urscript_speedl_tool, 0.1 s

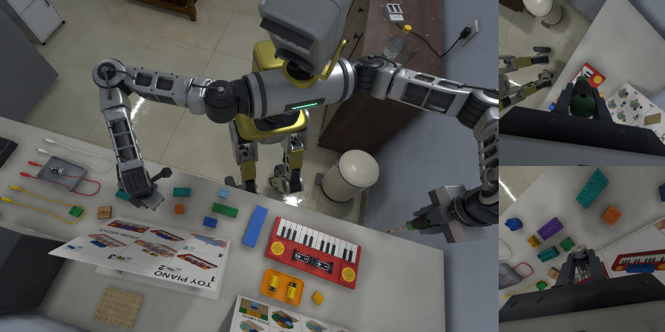R -286 830 226, -14 99 1, 82 12 -56, 24. L 457 585 117, 0 100 1, 9 0 -100, 33. Base. Camera 937, 5 92 40, 100 -6 0

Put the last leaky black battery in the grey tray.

speedl(in_tool([-0.093, -0.234, 0.035, 0.00, 0.04, 0.73]), a=5) # right
rq_move(254) # right
speedl(in_tool([0.000, 0.000, 0.000, 0.00, 0.00, 0.00]), a=5) # left
rq_move(203) # left
set_base([0.000, 0.000, 0.00])
